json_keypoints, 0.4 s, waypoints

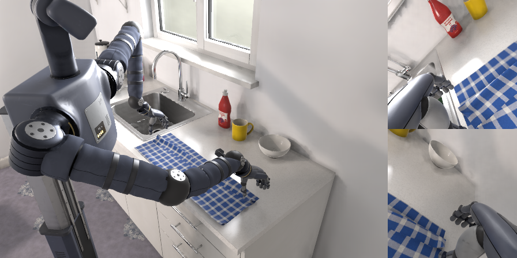R 606 151 974, 6 -1 -100, 74 67 4, 63, tips 15 8 125, 21 86 125, 4 86 126, -13 87 122, -28 88 109. L 146 560 976, -5 5 -100, -71 -71 0, 79, tips 15 0 124, 21 -94 125, 4 -94 125, -13 -94 122, -27 -94 107. Camera 498 -744 1789, -11 85 -52, 99 11 -3
{"right": {"points": [598.6, 151.3, 1093.4, 575.0, 122.9, 971.9, 636.4, 178.5, 975.3], "thumb": [14.6, 7.9, 124.6], "index": [20.9, 85.8, 125.4], "middle": [4.1, 85.8, 125.6], "ring": [-12.5, 86.6, 121.8], "little": [-27.9, 88.5, 109.2]}, "left": {"points": [152.3, 554.0, 1095.4, 111.4, 525.0, 975.7, 181.3, 595.0, 975.7], "thumb": [14.8, 0.1, 124.5], "index": [20.7, -93.6, 125.2], "middle": [4.3, -94.3, 125.3], "ring": [-12.5, -94.3, 122.1], "little": [-27.1, -94.2, 107.3]}}

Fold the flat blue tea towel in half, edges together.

{"right": {"points": [599.0, 149.7, 1098.1, 574.4, 121.3, 976.8, 636.0, 177.2, 979.7], "thumb": [14.8, 7.5, 124.8], "index": [20.9, 86.0, 125.4], "middle": [4.1, 86.0, 125.6], "ring": [-12.0, 86.6, 121.7], "little": [-27.8, 88.5, 109.2]}, "left": {"points": [152.3, 554.1, 1095.4, 111.4, 525.0, 975.7, 181.4, 595.1, 975.7], "thumb": [14.9, 0.3, 124.5], "index": [20.7, -93.7, 125.2], "middle": [3.5, -94.0, 125.0], "ring": [-12.5, -94.5, 122.0], "little": [-27.6, -95.8, 106.8]}}
